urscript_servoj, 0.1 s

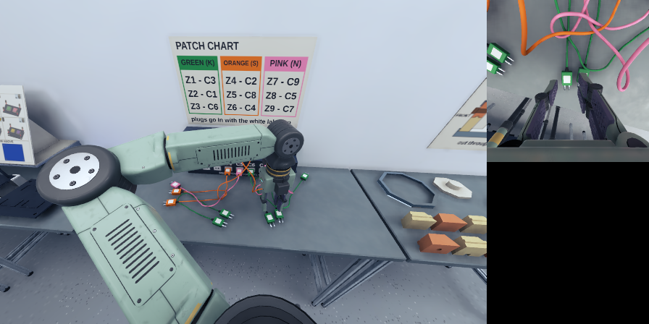R joints -75 110 76 129 66 88 -88, 575 36 924, 0 0 -100, 53 -85 0, 36. Torso joints 618. Base. Camera 238 26 1359, 75 23 -62, 30 -95 0
servoj([-1.3084, 1.9175, 1.3217, 2.2458, 1.1495, 1.5414, -1.5330])
rq_move(178)
set_torso([0.618])
set_base([0.000, 0.000, 0.0000])

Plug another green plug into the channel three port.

servoj([-1.3183, 1.9191, 1.3127, 2.2774, 1.1440, 1.5336, -1.5548])
rq_move(185)
